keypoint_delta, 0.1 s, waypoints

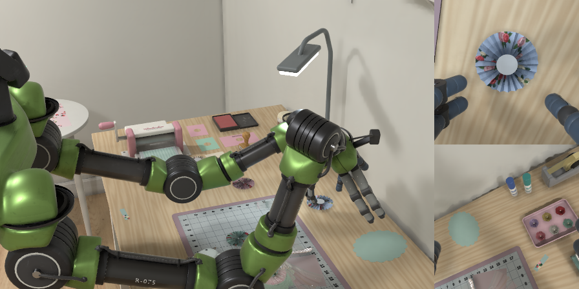R 280 672 1076, 56 82 11, -5 17 -98, 126, tips 0 -75 146, 12 74 147, -12 74 147. L 271 944 1497, 5 100 0, 88 -4 47, 75, tips 0 47 145, 12 -46 146, -12 -46 146. Camera 993, -2 46 89, 100 3 0

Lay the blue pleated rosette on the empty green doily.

R500499500499501500501500500t500500500i500500500 L494511520484505500496497497t500500500i500500500m500499500
